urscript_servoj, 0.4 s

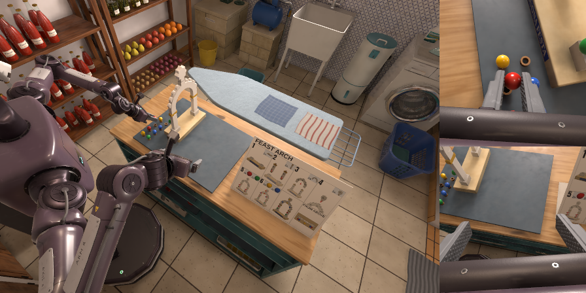R joints 59 105 -22 138 -61 25 -67, 412 -253 372, 58 41 -71, 57 -82 0, 110. L joints 62 71 -83 126 -44 -46 -53, 495 232 79, 65 -1 -76, 6 -100 7, 20. Torso joints 781. Base. Camera 253 -610 968, 39 44 -81, 80 -60 6
servoj([1.0360, 1.8265, -0.3783, 2.4043, -1.0638, 0.4374, -1.1763]) # right
rq_move(0) # right
servoj([1.0827, 1.2376, -1.4454, 2.1966, -0.7601, -0.8108, -0.9181]) # left
rq_move(208) # left
set_torso([0.781])
set_base([0.000, 0.000, 0.0000])

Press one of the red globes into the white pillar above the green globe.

servoj([1.0176, 1.3458, -1.4344, 2.1955, -0.4496, -0.6066, -0.9508]) # left
rq_move(254) # left
